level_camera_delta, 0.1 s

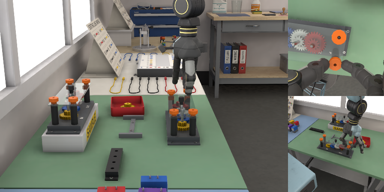R 147 353 1371, 0 100 0, -5 0 100, 22, tips 0 -25 176, 30 105 173, 0 20 177, -30 95 176. Base. Camera 462, 0 27 96, 100 1 0

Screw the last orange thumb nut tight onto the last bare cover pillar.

R488500510500500500489t500499500i500502499m500501500r500500500 B500500500
